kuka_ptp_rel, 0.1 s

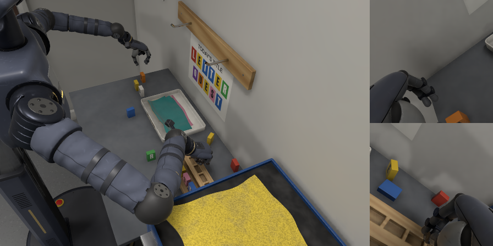R joints 61 50 -93 106 25 -57 77, 535 -206 96, 2 0 -100, 100 2 2, 0, tips 15 45 124, 23 53 125, 6 51 125, -10 40 58, -22 41 53. L joints 17 71 -33 92 56 -41 24, 522 475 121, 0 0 -100, -100 -5 0, 32, tips 15 -23 124, 24 -71 125, 6 -71 126, -10 -40 66, -21 -39 59. Torso joints 744. Base. Camera 179 -794 1011, 30 63 -72, 92 -40 4

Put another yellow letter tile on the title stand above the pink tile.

R: PTP_REL {A1 -0.07, A2 -0.36, A3 0.14, A4 -0.14, A5 -0.10, A6 -0.53, A7 0.43}
R: SET_thumb({thumb_x 0.0, thumb_y -1.1, thumb_z -0.2})
L: GRIP(31.8)
